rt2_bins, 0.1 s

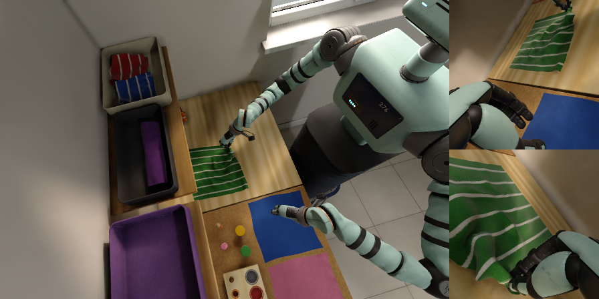R 499 -218 37, 0 0 -100, 100 -1 0, 0, tips 13 34 105, 18 44 106, 3 43 106. L 425 173 122, 0 0 -100, -80 59 0, 25, tips 13 -20 104, 18 -58 105, 3 -58 105. Base. Camera 617 183 955, -10 -39 -92, -92 39 -7

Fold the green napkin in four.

0 130 133 128 128 128 131 255 128 128 128 128 128 128 128 128 128 128 128 128 128 128 128 174 128 128 128 128 128 128 128 128 128 129 130 125
